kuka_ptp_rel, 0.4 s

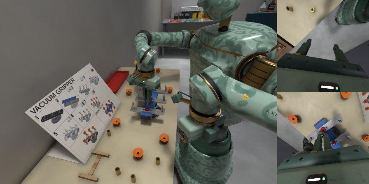R joints 107 5 -90 92 -118 109 9, 438 49 153, 2 0 -100, 68 -74 1, 9. L joints 117 82 -92 129 144 -124 13, 361 356 182, 0 -1 -100, -98 -22 0, 74. Torso joints 286. Base. Camera 545 597 566, -10 -83 -55, -98 17 -7

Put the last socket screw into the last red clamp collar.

R: PTP_REL {A1 -0.50, A2 -0.34, A3 -0.67, A4 -0.11, A5 -0.43, A6 -0.33, A7 0.27}
R: GRIP(0.0)
L: PTP_REL {A1 -0.01, A2 0.02, A3 0.00, A4 -0.02, A5 -0.01, A6 0.01, A7 -0.05}
